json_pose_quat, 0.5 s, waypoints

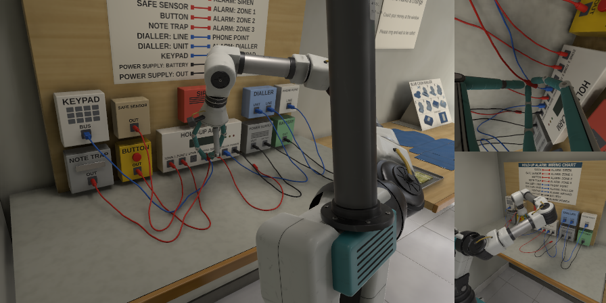R 612 -197 104, 31 -14 -94, 85 -41 35, 14, tips 0 -19 167, 7 4 200, -13 2 201. Base. Camera -79 362 495, 68 -63 -39, -66 -75 5
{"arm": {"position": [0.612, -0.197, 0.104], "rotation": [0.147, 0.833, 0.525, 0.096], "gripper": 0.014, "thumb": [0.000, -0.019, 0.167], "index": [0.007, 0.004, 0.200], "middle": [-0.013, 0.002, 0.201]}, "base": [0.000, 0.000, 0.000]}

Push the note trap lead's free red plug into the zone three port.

{"arm": {"position": [0.655, -0.231, 0.068], "rotation": [0.136, 0.763, 0.623, 0.111], "gripper": 0.001, "index": [-0.003, 0.002, 0.196], "middle": [-0.003, 0.002, 0.198]}}
